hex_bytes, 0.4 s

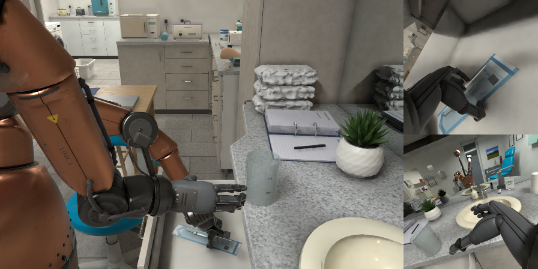R 29 333 506, 42 37 83, 89 -2 -45, 81, tips 13 -10 103, 18 89 104, 3 89 105, -11 90 102. L 46 779 843, 0 100 -3, -38 -3 -92, 35, tips 13 -6 95, 12 -72 94, 5 -37 57, -9 -34 52. Camera 782, 0 41 91, 100 0 0

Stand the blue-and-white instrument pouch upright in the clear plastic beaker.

8008008008008008000008008008008008008008008008008008008007E48056E77FC9C7812C488008008008008008008007FF7D98007F97E7
